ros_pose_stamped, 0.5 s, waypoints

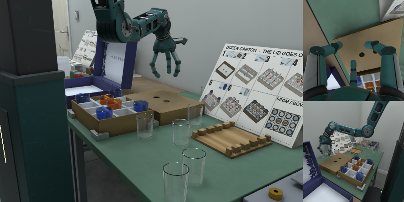R 529 109 142, 11 -6 -99, -85 -53 -6, 65, tips 0 -40 153, 36 21 153, -36 21 153. Base. Camera -367 -672 363, 69 67 -28, 70 -72 0
pose: {position: {x: 0.5294, y: 0.1086, z: 0.1419}, orientation: {x: 0.871, y: -0.487, z: 0.063, w: 0.001}}
gripper: {position: 0.0651}
thumb: {thumb_x: 0.0000, thumb_y: -0.0404, thumb_z: 0.1528}
index: {index_x: 0.0356, index_y: 0.0206, index_z: 0.1528}
middle: {middle_x: -0.0355, middle_y: 0.0205, middle_z: 0.1526}
base: {forward: 0.0000, left: 0.0000, turn_left: 0.000}

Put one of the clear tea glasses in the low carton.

pose: {position: {x: 0.6691, y: 0.0189, z: 0.1496}, orientation: {x: 0.787, y: -0.606, z: 0.112, w: 0.017}}
gripper: {position: 0.0649}
thumb: {thumb_x: 0.0000, thumb_y: -0.0405, thumb_z: 0.1528}
index: {index_x: 0.0357, index_y: 0.0209, index_z: 0.1528}
middle: {middle_x: -0.0356, middle_y: 0.0208, middle_z: 0.1526}
